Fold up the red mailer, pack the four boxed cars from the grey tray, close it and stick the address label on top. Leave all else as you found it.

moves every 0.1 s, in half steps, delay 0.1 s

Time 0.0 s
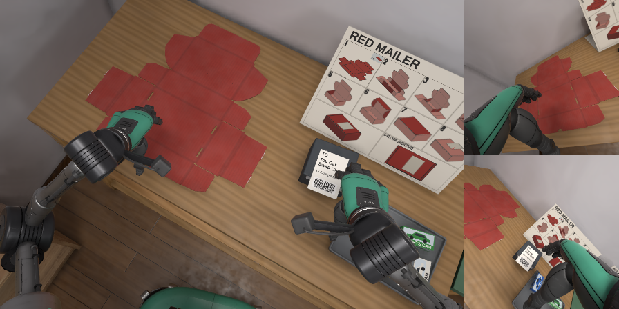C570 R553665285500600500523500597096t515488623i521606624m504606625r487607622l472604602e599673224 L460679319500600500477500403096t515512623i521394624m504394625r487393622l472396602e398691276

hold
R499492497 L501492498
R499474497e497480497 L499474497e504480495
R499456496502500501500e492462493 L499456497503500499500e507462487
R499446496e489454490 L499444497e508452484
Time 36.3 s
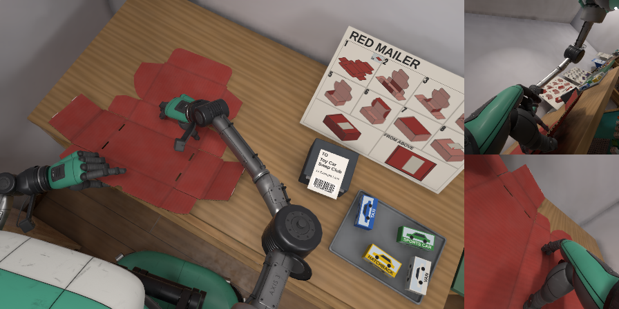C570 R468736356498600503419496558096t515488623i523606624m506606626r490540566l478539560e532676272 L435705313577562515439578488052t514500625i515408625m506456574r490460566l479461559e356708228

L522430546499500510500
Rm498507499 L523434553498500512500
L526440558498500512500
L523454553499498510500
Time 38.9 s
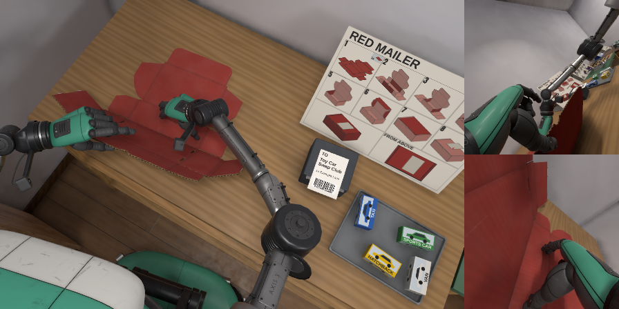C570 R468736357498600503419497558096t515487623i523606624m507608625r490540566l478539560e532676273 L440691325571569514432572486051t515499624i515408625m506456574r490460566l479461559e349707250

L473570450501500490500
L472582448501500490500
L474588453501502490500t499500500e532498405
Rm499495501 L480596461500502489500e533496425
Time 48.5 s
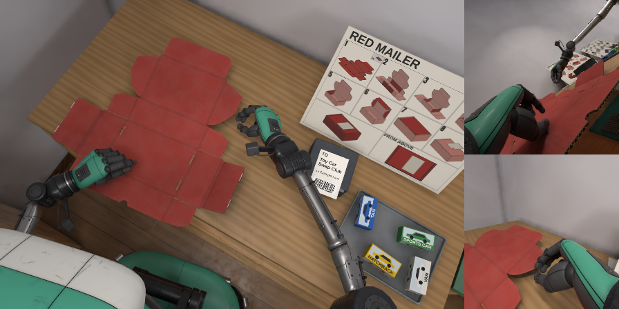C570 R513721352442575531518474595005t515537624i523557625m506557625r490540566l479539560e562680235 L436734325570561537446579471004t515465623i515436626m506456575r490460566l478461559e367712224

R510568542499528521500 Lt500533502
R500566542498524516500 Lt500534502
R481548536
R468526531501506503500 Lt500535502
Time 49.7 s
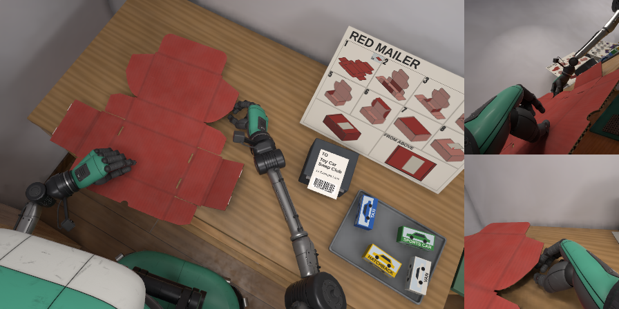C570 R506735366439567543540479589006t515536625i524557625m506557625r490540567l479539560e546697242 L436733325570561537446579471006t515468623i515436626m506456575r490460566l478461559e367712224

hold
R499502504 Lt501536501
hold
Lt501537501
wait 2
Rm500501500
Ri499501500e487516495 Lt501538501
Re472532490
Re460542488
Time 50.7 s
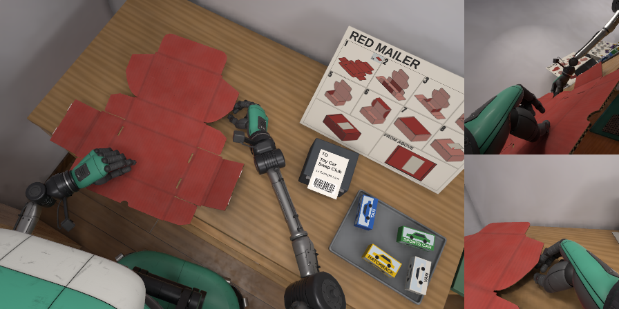C570 R506735366439567543540479589007t515536625i523557625m506558625r490540567l479539560e544700241 L436733325570561537446579471007t515468624i515436626m506456575r490460566l478461559e367712224

Re453542488
Ri501499500e448542490 Lt502537500
Re443540492
R499502504e438538495
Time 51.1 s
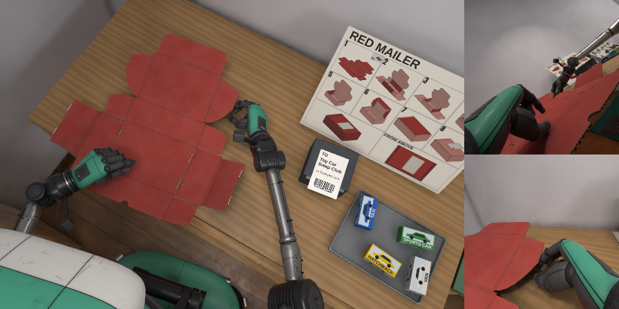C570 R506735366439567543539479589007t515536625i524558625m506558625r490540567l479539560e534708239 L436733325570561537446579471006t515468624i515436626m506456575r490460566l478461559e367712224

Re441530498 Lt502537501
hold
hold
hold
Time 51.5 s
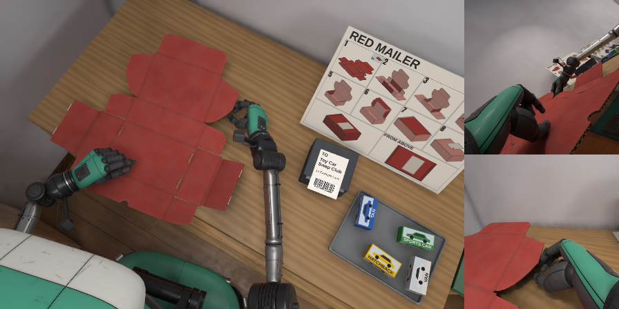C570 R506735366439567543540479589006t515536625i524557625m506558625r490540567l479539560e526712239 L436733325570561537446579471006t516468624i515436626m506456575r490460566l478461559e367712224

hold
R489494502506496500500i499501500m500499500 L498526499
R479484505514494503500 L498530499
R469476510525490507500
R464474512533488508500 L500528500t501538501
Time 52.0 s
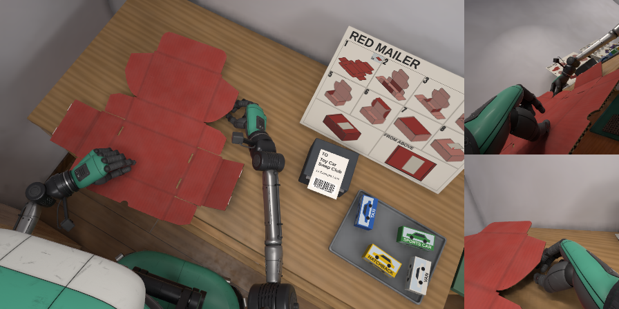C570 R503733366437563545537473589006t515536625i523557625m506557625r490540567l479539560e527712239 L435734325570561537446579471005t516466623i515436626m506456575r490460566l478461559e367712224

R465476509535488510500i501500500e489504502
R470478506533488514500
R473476503533486514500 L500528500
R474476501535484510500
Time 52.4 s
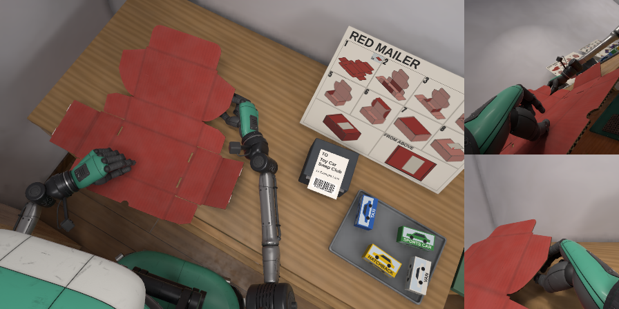C570 R496727368428546553533456583006t515536625i524558625m506557625r490540567l479539560e521713240 L435734325570561537446579471004t516466623i515436626m506456575r490460566l478461559e367712224

R475474499534482506500
R478476496535480504500i500499500
R484472492535480498500
R486470486532480492500
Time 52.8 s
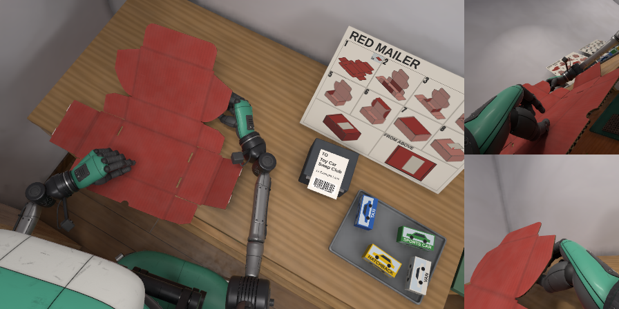C570 R492721367420530552525438574006t515536625i524557625m506557625r490540567l479539560e512714245 L435734325570561537446579471004t516465623i515436626m506456575r490460566l478461559e367712224

R485468484530478487500
R483470483529478485500
R483472481528478482500 Lt502540501
R482476479528478482500i500501500
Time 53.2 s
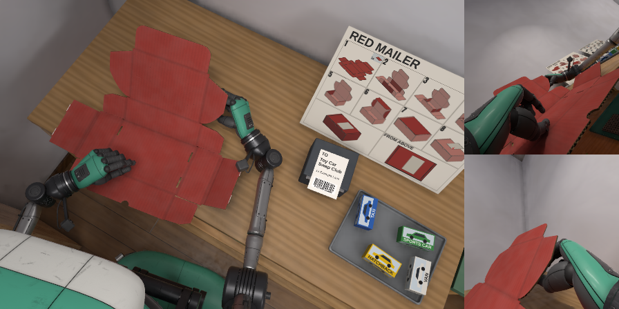C570 R488714363415526546509422561006t515536625i524557625m506557625r490540567l479539560e512712248 L435734325570561537446579471004t516465623i515436626m506456575r490460566l478461559e367712224

R483476477525478479500
R483476475523480476500
R484476473523480472500e530492500
R484476473521480471500e539490499
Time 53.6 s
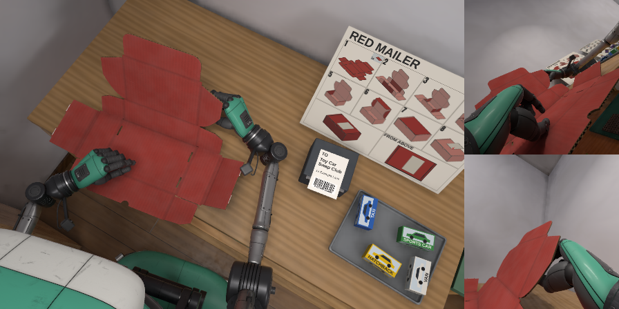C570 R485710357413532539489412547006t515536625i524557625m506557625r490540567l479539560e516710249 L435734325570561537446579471003t517465622i515436626m506456575r490460566l478461559e367712224

R484480473519482471500e544490497
R485484471519482471500e538490495
R485486471517482470500
R485486471513482469500 Lt500541502
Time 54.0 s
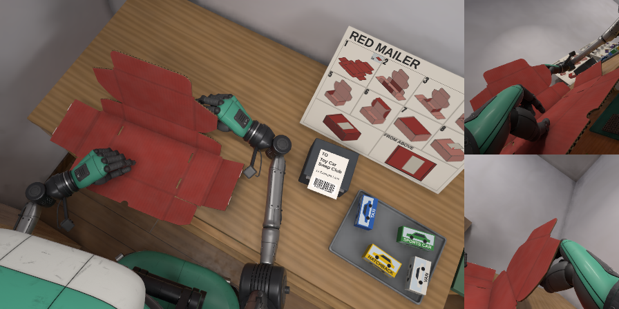C570 R482706350417546532462412529006t515536625i524557625m506557625r490540567l479539560e524708249 L435734325570561537446579471003t517465622i515436626m506456575r490460566l478461559e367713224

R483490471511482468500i500501501 Lt500541501
R483494471510482465500
R481506470508482465500
R479516469506484464500
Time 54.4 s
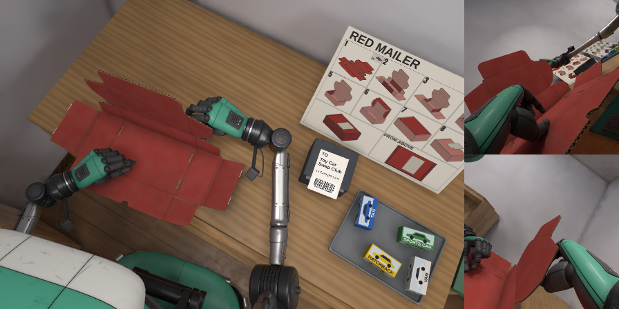C570 R479705343427563527440422517006t515536625i523558626m506557625r490540567l479539560e529706248 L435734325570561537446579471004t516465622i515436626m506456575r490460566l478461559e367713224

R478530473504484465500i501500500
R479540482500484464500
R479548488498486463500i501500499
R477554492499488461500i500500499
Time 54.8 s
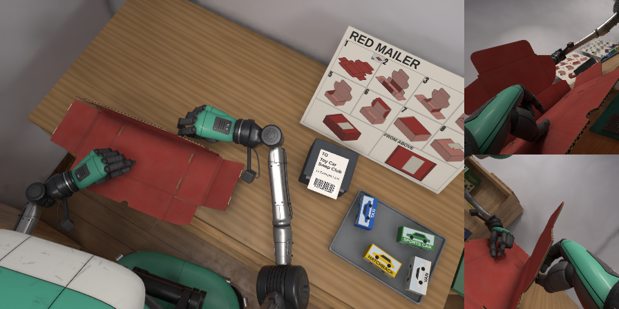C570 R475712339440577521423437509006t515536625i524558626m506557625r490540567l479539560e532703249 L435734325570561537446579471004t516465622i515436626m506456575r490460566l478461559e367713224

R475560499501490462500 Lt501541502
R473566505501492462500
R472556501503490463500
R475542493504488465500
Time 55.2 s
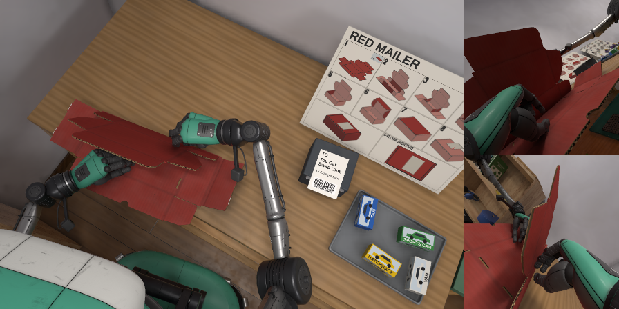C570 R471724338461590518409460503006t515536625i524557625m506557625r490540567l479539560e531701253 L435734325570561537446579471004t516465623i515436626m506456575r490460566l478461559e367713224

R481526489506486472500i500501501
R488524487506488479500
R495524490502492488500i501504502
Ri502506503
